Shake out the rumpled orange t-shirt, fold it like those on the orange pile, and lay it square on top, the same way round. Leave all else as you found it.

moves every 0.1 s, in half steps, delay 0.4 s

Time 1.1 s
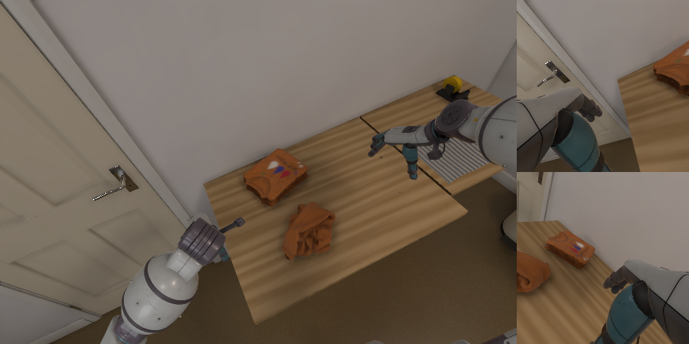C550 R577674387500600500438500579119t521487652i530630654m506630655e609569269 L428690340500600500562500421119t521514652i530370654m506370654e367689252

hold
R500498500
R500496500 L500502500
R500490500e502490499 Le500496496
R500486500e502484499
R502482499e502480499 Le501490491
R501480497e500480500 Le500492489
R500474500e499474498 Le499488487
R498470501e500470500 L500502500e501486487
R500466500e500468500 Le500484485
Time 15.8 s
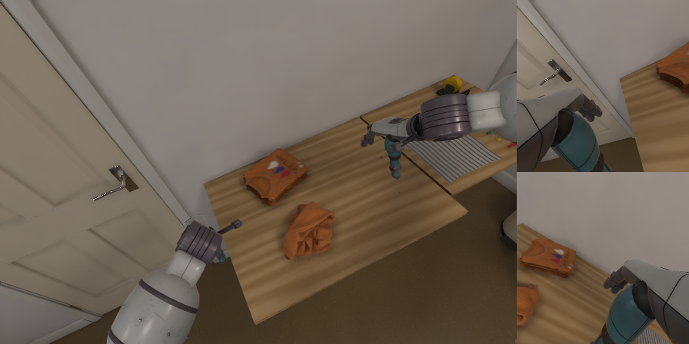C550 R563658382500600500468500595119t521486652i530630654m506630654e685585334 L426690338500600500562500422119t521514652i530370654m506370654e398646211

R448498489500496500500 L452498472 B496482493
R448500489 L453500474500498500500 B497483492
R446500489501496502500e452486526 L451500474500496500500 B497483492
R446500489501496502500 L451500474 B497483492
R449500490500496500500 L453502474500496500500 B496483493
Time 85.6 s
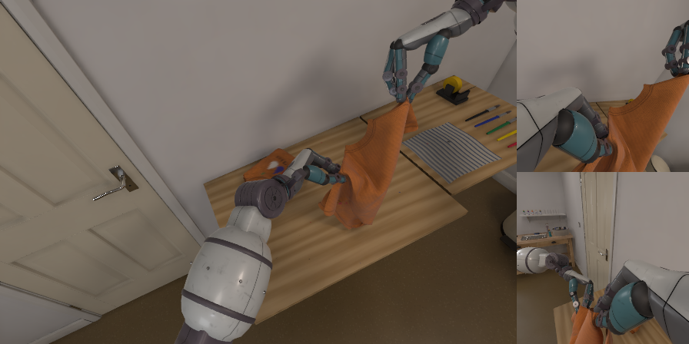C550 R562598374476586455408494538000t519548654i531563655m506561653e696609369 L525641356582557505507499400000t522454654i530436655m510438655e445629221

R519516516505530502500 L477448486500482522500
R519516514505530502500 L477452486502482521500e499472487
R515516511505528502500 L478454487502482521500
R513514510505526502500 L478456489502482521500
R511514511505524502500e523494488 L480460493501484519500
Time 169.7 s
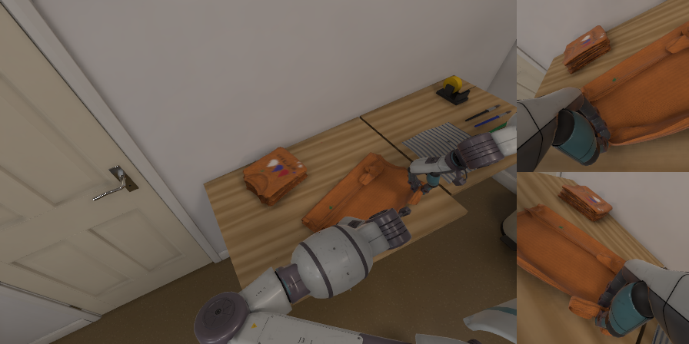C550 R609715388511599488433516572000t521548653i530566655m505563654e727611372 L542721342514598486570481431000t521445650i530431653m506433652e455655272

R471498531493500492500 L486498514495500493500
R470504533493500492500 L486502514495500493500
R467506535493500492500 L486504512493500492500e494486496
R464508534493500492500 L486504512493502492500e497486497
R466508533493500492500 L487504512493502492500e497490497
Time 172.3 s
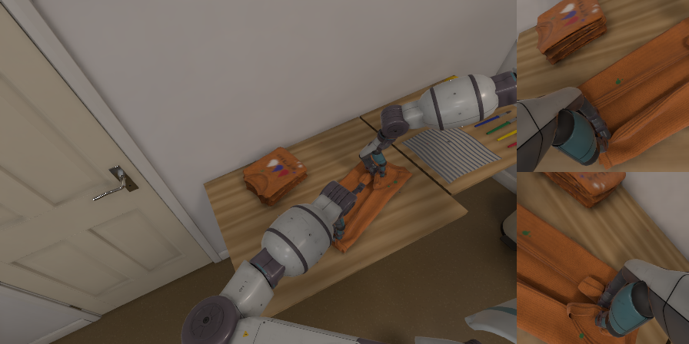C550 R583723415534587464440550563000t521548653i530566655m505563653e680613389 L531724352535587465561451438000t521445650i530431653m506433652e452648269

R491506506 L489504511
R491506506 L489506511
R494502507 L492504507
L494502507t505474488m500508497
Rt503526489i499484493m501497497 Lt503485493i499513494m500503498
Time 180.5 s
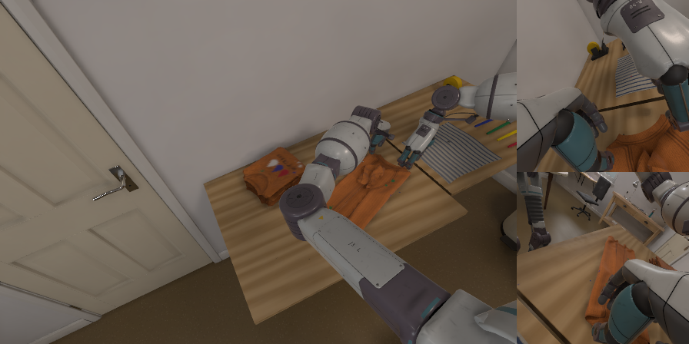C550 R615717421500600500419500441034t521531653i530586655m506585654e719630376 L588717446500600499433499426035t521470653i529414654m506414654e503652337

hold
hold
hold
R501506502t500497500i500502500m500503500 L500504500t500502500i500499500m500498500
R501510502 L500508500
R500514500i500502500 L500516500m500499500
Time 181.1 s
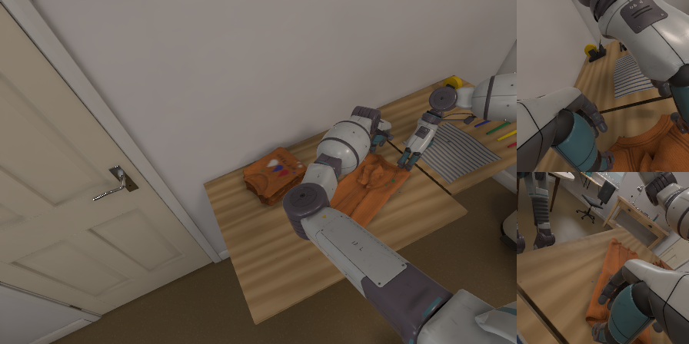C550 R615718421500600500421500438034t521531653i530586655m506585654e717630377 L589718447500600500431500428035t521470653i529414654m506414654e505653338

R500516500 L498520501
R499520498 L498522501
R497522497 L498522501
R495522498 L498524501
R496524500 L498524501
R497522499e493504503 L499522498
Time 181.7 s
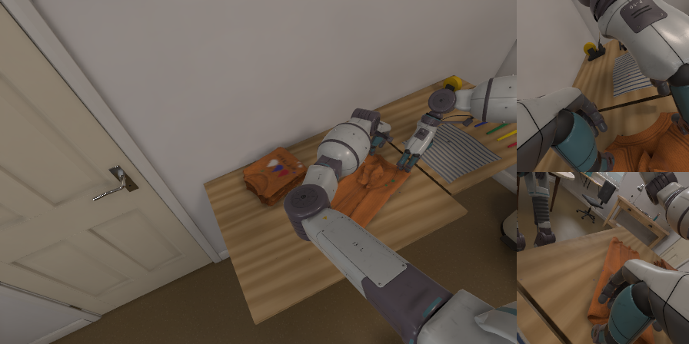C550 R615721421500600500421500438040t521528653i530588655m506588654e717632377 L589721447500600500431500428039t521472653i529413654m506413654e506654337

R497518499 L499520498
R498514501 L497514499
R500512500 L498508501
hold
L500506500
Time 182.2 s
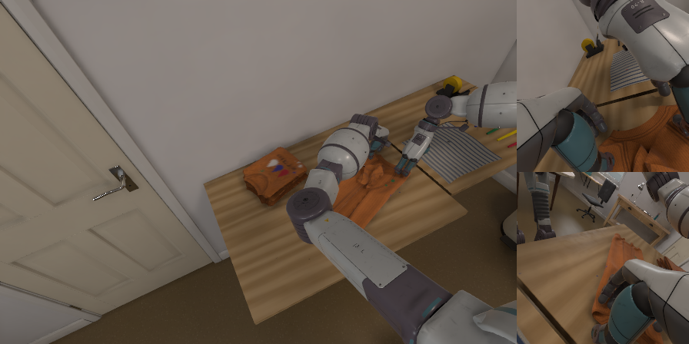C550 R614727420500600500421500438040t521528653i530588655m506588654e715634377 L588727447500600500431500428038t521472653i529413654m506413654e507657337

Ri500501500
hold
R500506500t500501500i500499500m500499500 Lt500499500m500501500
Rt500502500 L497504499
R499506498t501509499i500495499m500498500 Lt501492498i500505499m500502499
Rt500502500i500498500 L497504499t500498500i500502500m500502500
Rt500503500i500497500m500496500 L497504499t500497501i500503501m500504501
Rt500501501i500498501m500496501 Li500502501
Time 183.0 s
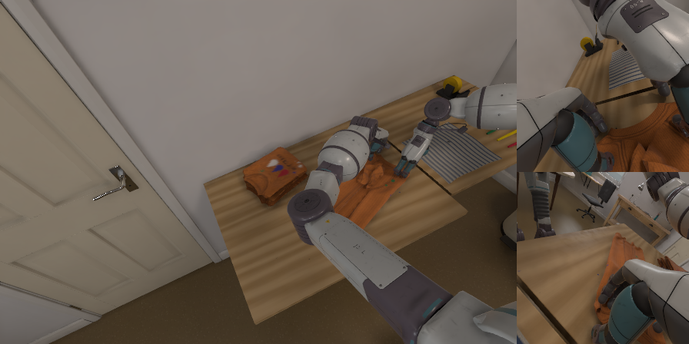C550 R614729420499600500421499438039t521528653i530587654m506587654e714635377 L588729447500600500431500428038t521471653i529413654m506413654e507658337

R500506500i500497501 L497504499t500498501i500504500m500505500
R500506500t500503500i500496500m500496500 L496504500t500497500i500506499m500505499
R500506500t500504500i500495500m500495500 L496506500t500496500i500506500m500506500
R502506499t500504500i500494500m500495500 L497506499t500496500m500505500
R502506499t500504500m500495500 Lt499496500i500504500m500505500
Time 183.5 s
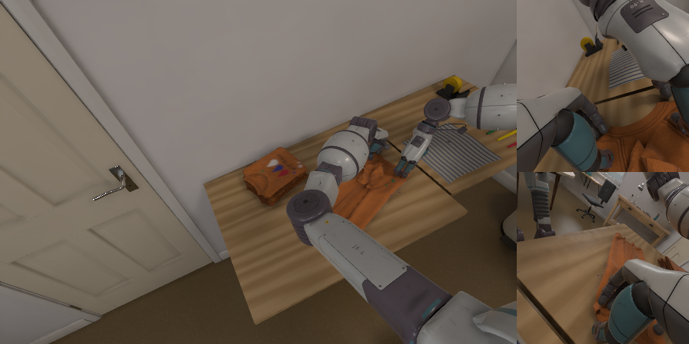C550 R613729420499600500421499438030t522533653i530584654m506583654e714635377 L588729447500600500431500428029t522466653i529416655m506417655e507658336

R500506500t499504500i500494500m500495500 L499506498t499496500i500504500m500504500
Rt499504500i500494500m500495500 Lt499495500i500505500m500504500
R500506500t500504500i500494500m500495500 L497506499t500495500i500505500m500504500
R500506500t500504500i500494500m500495500 Lt500494500i500505500m500504500e494496500
R500508500t500505500i500493499m500494500 L498504501t500494500i500506500m500505500
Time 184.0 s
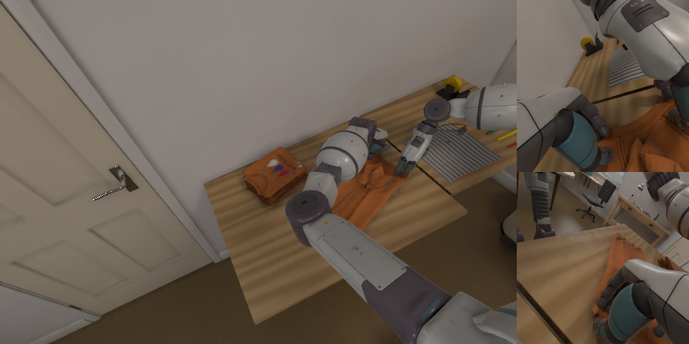C550 R613728419499600500421499438019t522538653i530578655m506577655e714635377 L587729446500600500431500428018t522462653i529423655m506424655e506658336

R500508500t500505500i500492499m500494500 Lt500494500i500506500m500505500
Rt500506500i500492500m500494500 Lt500499499i500507499m500506499
Rt501506500i500494500m500494500 Li500507499m500506499
Rt501506500i500493499m500494500 Li500506499m500506499
Rt501506499 Lt499498499m500503499
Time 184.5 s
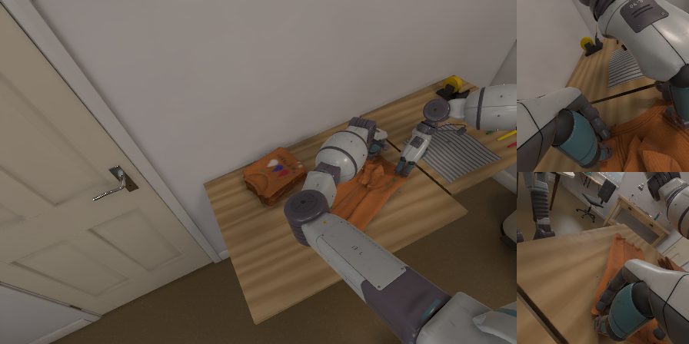C550 R612728419499600500421499438008t521543653i530571655m506570655e714636377 L586728446500600500431499428007t522457654i529430655m506430655e505658336

Rt501508499i500496499 Lt501483495i500509496m500504497
Rt502517494i499487495m500495497 Lt503470489i499517492m501508495
Rt504530488i499478491m501490494 Lt504462483i499522488m501511494
Rt506541480i498471486m501487492
Rt507537482 Li501524488
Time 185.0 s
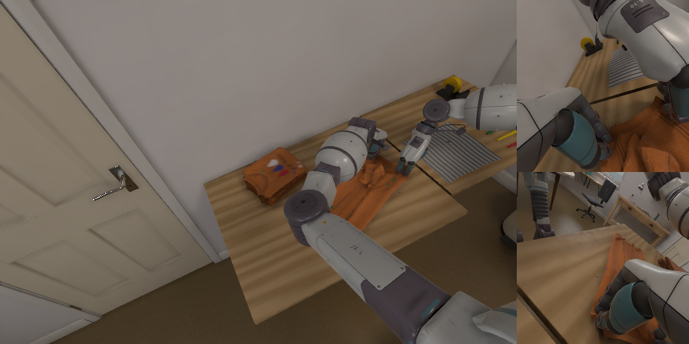C550 R612728419499600500421499438000t521547654i530565656m506563655e714635377 L587729446500600500431500428000t522457653i529437655m506437655e505658336

Ri501476488
Rt508535483m503491495 Lt505465484
hold
Rm503490495 Li498520490
Lt505465484
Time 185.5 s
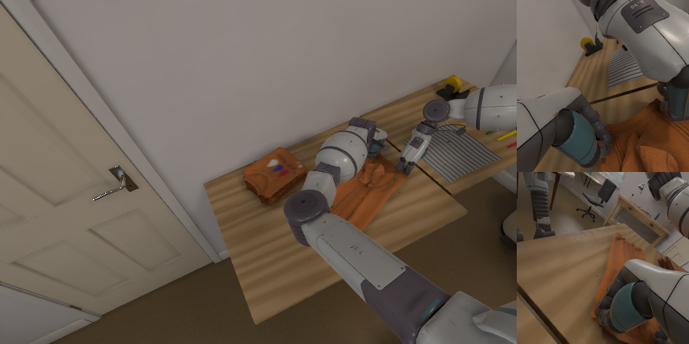C550 R612729419499600500421500438000t518553652i529560654m504558653e714636377 L586729446500600500431500428000t521453652i530440653m506437654e505658336

hold
Li498521489m501512493
R499500498 L500498500
R499494498 L497494499
R499486498 L497484499
R499478496 L495476498m502513493
R498472494e503480501 L496472495
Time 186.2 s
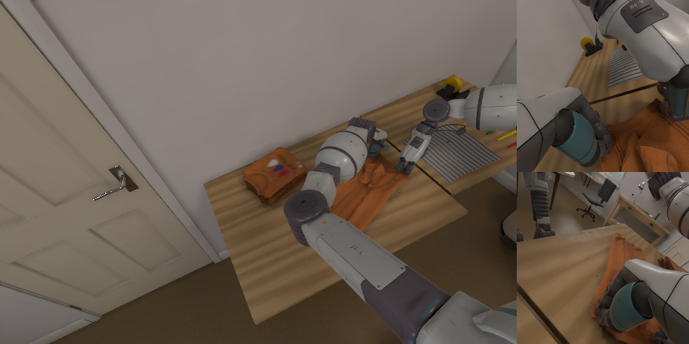C550 R612729419499600500421500438000t518553652i530560654m505559654e714635377 L586729446500600500431500428000t520452652i530440653m505436654e505658336

R496472495i498476488 L495472493
R495476498 L498476494m500514493
R497486497 L499484496
R498492501
R500496500t503498501i499502501m501505501 L500494500
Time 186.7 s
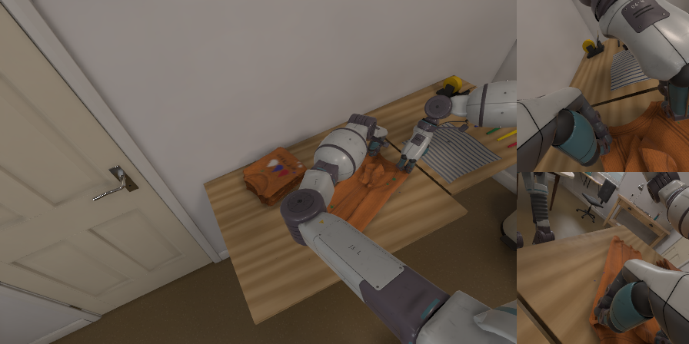C550 R612723418500600500421500438000t518554652i530560654m505559654e715633377 L586723445500600500431500428000t521451652i531441653m507435655e503656335

Ri499504501
L500500500
Ri500502500
hold
hold
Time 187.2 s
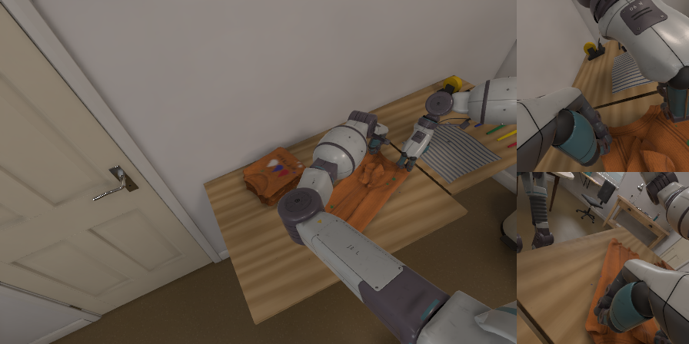C550 R611720418500600500421500438000t518553653i530561655m505561654e716631377 L585720444500600500431500428000t521451652i531441653m507435655e501654335

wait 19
R500498500i500507502 L501508502
R500496500t504496500i500510502m500506500 L503516503
R500494500t504485501i500518502m500514501 L504522505
R502492499t503482500i500523500m500518500 L504524505
R500492500t501481499i500520498m500515499 L504522505
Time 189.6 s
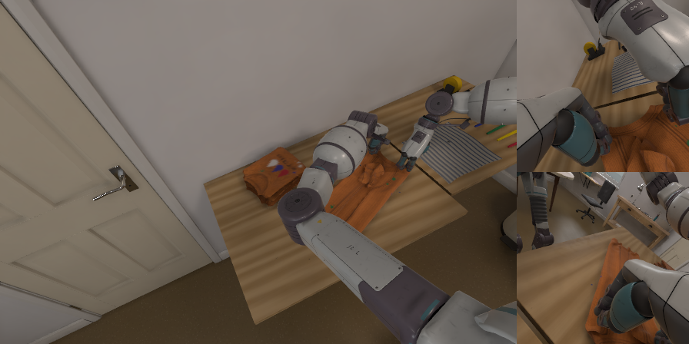C550 R611720417500600500421500438000t518550654i530561654m506565655e716631377 L585720444500600500431500428000t521451652i531441653m507435655e501654335

R500494500m500512499 L504518505t505468486i497520490
Lt503480492i498510495m499505496
Rt500498500 Lt501503499i500489501m499490499
Rm500501500 L500500500t501518501i500480501m499482500
Lt501523501i500477501m500484499
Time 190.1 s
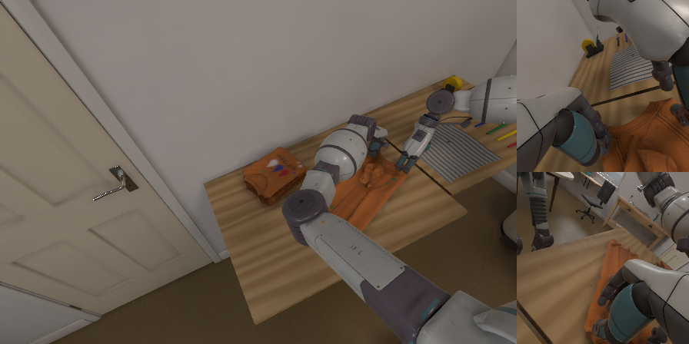C550 R611719418500600500421500438032t522532653i530585655m506583654e716630377 L586726446500600500431500428000t521451652i531441653m507435655e504657335

Li499480501m500484501
Lt500508500m500493500
hold
Lt500499500i500499500
hold
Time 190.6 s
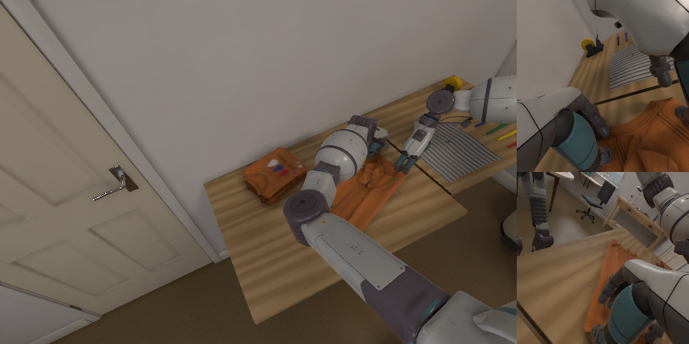C550 R611718417500600500421500438040t522528653i530588654m506588654e716630377 L587726446500600500431500428028t521467653i530420654m506418654e505657335

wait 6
L500498500
R500496500 L499492498
R500492500 L499484496
R497486499 L496470495t500501500
R496482495 L493458494e480476499
R496478495 L489452494e478472500
